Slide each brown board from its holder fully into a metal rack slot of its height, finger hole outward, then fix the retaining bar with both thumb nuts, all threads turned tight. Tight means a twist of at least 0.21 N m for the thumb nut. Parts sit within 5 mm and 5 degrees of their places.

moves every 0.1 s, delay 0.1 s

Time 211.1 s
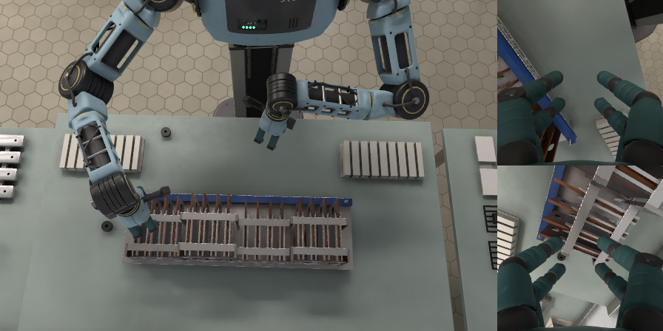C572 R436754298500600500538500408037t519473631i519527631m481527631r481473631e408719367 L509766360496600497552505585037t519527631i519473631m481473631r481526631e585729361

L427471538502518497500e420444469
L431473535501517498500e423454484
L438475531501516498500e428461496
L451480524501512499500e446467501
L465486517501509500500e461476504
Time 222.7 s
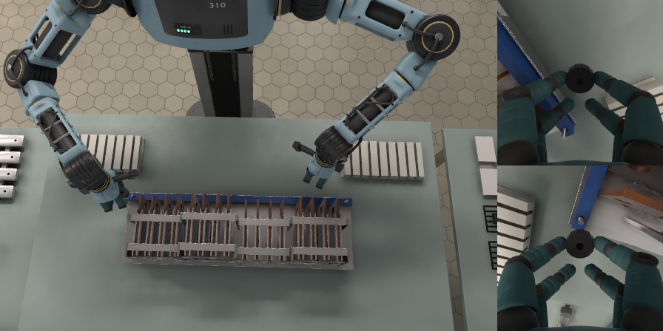C572 R409784319501600500531500405027t519478631i519522631m481514629r481486629e367732384 L554790334499600500546501589026t519521631i519478631m481484630r481515630e598698386

Rt500506498i500490497m500499499r500501499 L570490476500493499500t500494499i500510498m500503499r500497499
Rt500507498i500489497m500497499r500503499 L560491471499493499500t500493498i500511497m500505498r500495498
L543493462499494499500
Rt500507498i500487496m500497499r500503499 L523497458t500495498i500509497m500501500r500499500
L506499461t500496499i500508498m500498501r500502501
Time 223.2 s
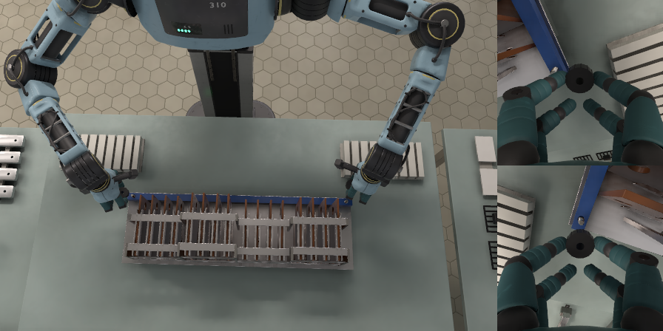C572 R409784319501600500531500405027t519479631i519522631m481512628r481488629e367732384 L576787321499600499538501593025t519520631i519479631m481488628r481511628e598698387

Ri500488496m500499500 L497500472i499507498m500497501r500503501e488500472
Ri500489497r500499500 L495500485t500496499
Rt500506498i500490497m500501500
Li499507498
Rm500502501 Lt500495499i499508498m500501500r500499500
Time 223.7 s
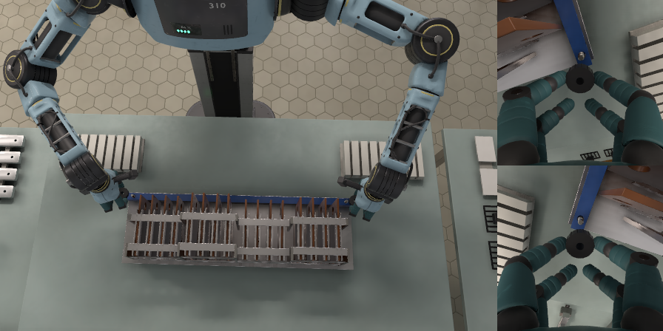C572 R409784319501600500531500405027t519479631i519522631m481511628r481488628e367731384 L576787314500600499537501593026t519521631i519479631m481485629r481514629e596698380

Rt500507498i500489497m500500501r500501500 Li499509497m500502499
Rt500508498i500487496m500498499r500502499 Lt500494498i499509497
Rm500497499r500503499 Lt500495499i499508498m500501500
R499500501r500502499 L499499501i499508498
R498500502t500507498i500488496m500499500r500501500 Li499508498m500499501
Rm500501500r500499500 L499499501t500496499i499507498r500501500
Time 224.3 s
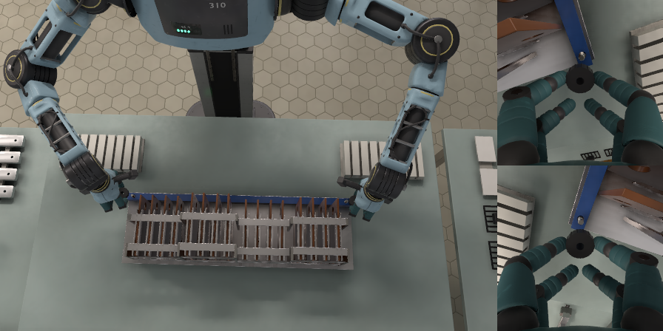C572 R409785319501600500531500405026t519479631i519522631m481510628r481490627e367731384 L576787314500600499537501593026t519521631i519479631m481487629r481513629e596698380

R499500501t500506499i500489497m500502501r500498501 Li499506498m500498500r500502500
Ri500490497m500503501r500497501 L499499501t500497499i499505499m500497501r500503501
Li499505499
Ri500491497 Li499506498m500499500
R500500502t500505499i500492498m500502501r500498501 L499499502t500495498i499508497m500502499r500498499
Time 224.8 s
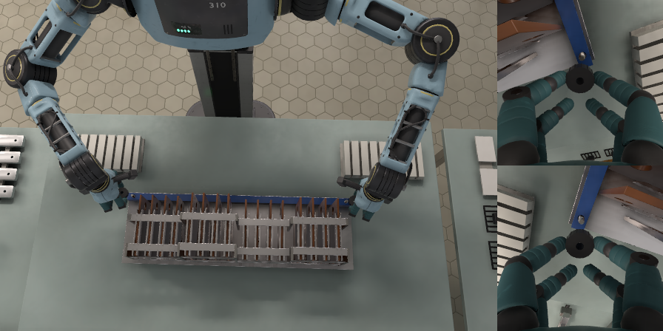C572 R409785319501600500531500405027t519479631i519521631m481512628r481488628e367731384 L576787314500600499537501593026t519521631i519479631m481484630r481515630e596698380

R504504502 L496501503t500495499i499508498
R508509502 L493503505t500493499i499510498m500504499r500496499
R511512503 L490505506t500491498i499513496m500506498r500494498
R511513503i500493498m500501500r500499500 L490505507t500492498i499513496
R506511503m500502500r500498500 L492505506t500494498i499510497m500501500r500499500
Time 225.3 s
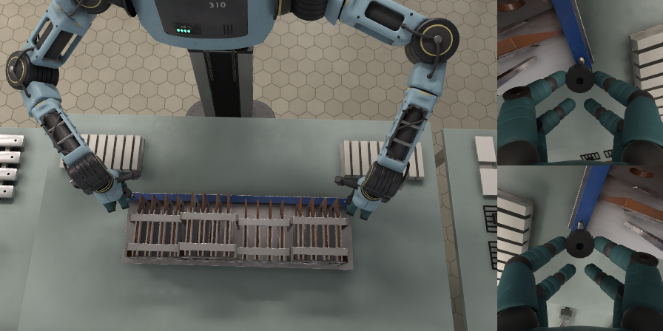C572 R412788319501600500531500405027t519478631i519522631m481513629r481487629e369733384 L573788315500600499537501593025t519520631i519479631m481489628r481511628e596698380

R502508502t500504498 L494504505t500496499i498508498m500496502r500504502
R500505503 L497503504t500497499i498506498m500494502r500506502
R501502503t500506499i500491498m500498500r500501500 L499501503i498505499m500494502r500506502
R502501503t500509498i500487496m500494498r500506498 L501500502t500498499i499504499
R502500502t500510497i500484495m500492497r500508497 L502500501i499504499m500497501r500503501
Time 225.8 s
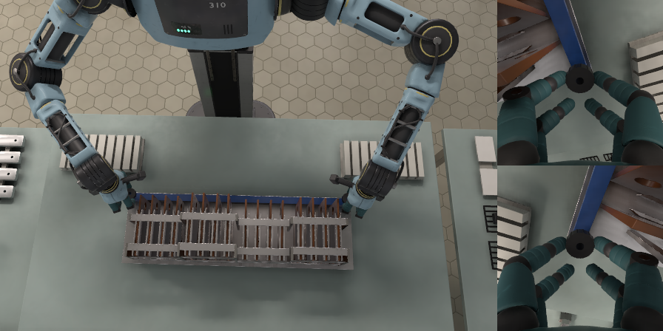C572 R413790320501600500531500405027t519479631i519522631m481514629r481486629e369734384 L572790316500600499537501593026t519521631i519479631m481484630r481515630e596698380

R502501500t500509497i500485495r500506498 L502500500i499504499
R501501499t500507498i500487496m500499500r500501500 L501500499t500495499i499507498m500501499r500498499
Rt500505499i500489497m500503502r500497502 L499499499t500494498i499510497m500505498r500495498
R498500500t500504499i500491498m500506502r500495502 L498499499t500493498i499511497m500506498r500494498
R497501500t500504499i500493498m500506502r500494502 L497500500i499510497m500504499r500496499
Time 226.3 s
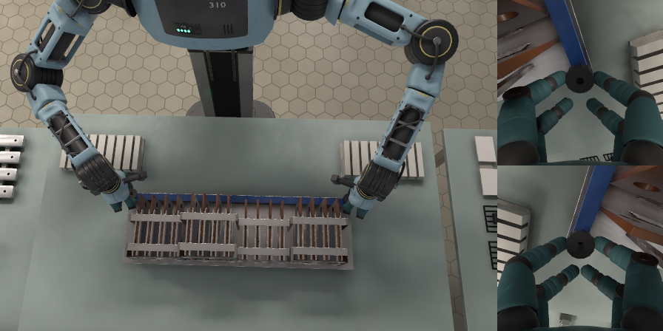C572 R414791320501600500531500405026t519479631i519522631m481510628r481490628e370734383 L572790316500600499537501593025t519521631i519479631m481485629r481514629e595699380

R497501501t500503499i500494498m500506501r500494501 L497500502t500494499i499510497
R499501502m500503501r500496501 L499501502t500495499i499509497m500499500r500501500
R501501502t500505499i500491498m500499500r500501500 L500502503t500496499i498508498m500498501r500502501
Rt500508498i500487496m500494498r500506498 L501502502t500497499i498506498m500496501r500504501
Rt500510497i500485495m500492497r500509497 Li498505498m500496501r500504501
